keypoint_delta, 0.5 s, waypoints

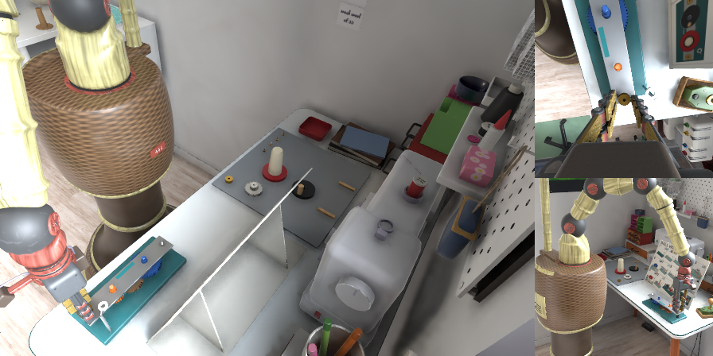R -316 712 304, 1 100 0, 75 0 -67, 30. Base. Camera 1542, 6 71 70, 100 -8 0

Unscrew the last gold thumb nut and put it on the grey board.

R501501501545499516455499483 B500500500
